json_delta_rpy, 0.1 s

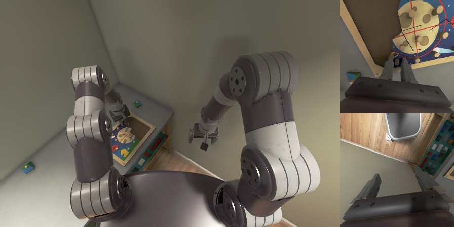R 328 -123 922, 0 0 -100, 0 100 0, 94. L 482 311 790, 1 0 -100, -57 82 0, 23. Base. Camera 14 5 1602, 56 3 -83, 6 -100 0

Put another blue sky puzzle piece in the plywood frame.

{"left": {"position": {"x": 0.5, "y": 0.3, "z": -0.3}, "grip": 0.22}}
